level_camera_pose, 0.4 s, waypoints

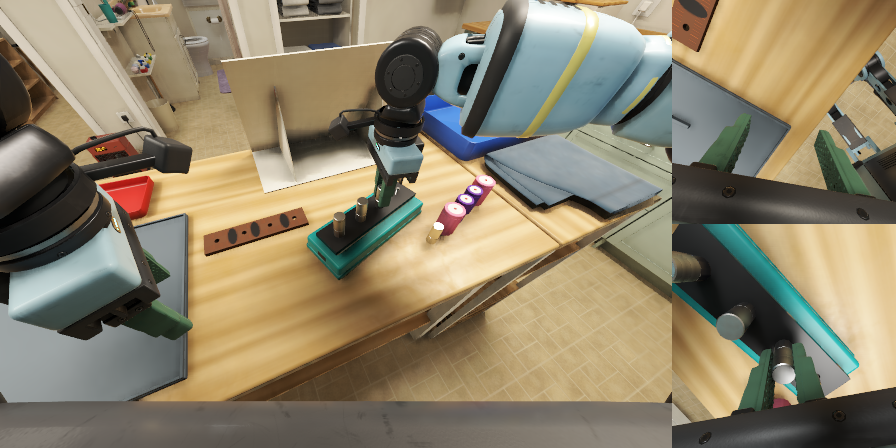R 88 298 314, 0 100 0, -18 0 98, 19. L -184 237 90, 0 100 0, 66 0 -75, 66. Base. Head 0 51. Camera 382, 0 77 63, 100 0 0
R522574328500600500482500598019 L454559273500600500566500425066 B500500500 E500500

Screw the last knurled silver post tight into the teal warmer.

R522574328500600500483500598033
